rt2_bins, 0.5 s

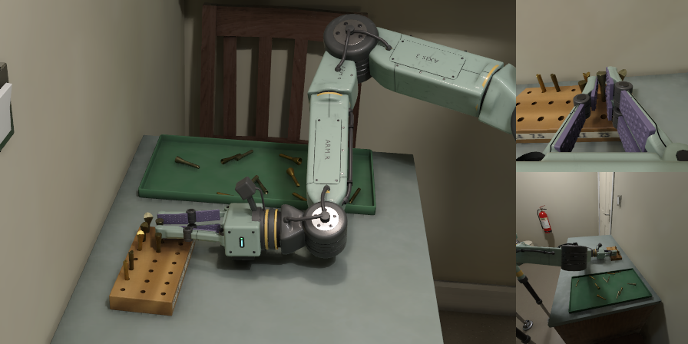R 825 147 53, 100 -1 -8, -2 -100 -8, 10. Base. Camera 635 1270 790, 4 -87 -49, -100 -7 4

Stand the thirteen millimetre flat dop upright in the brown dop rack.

0 127 127 128 128 128 128 202 128 128 128
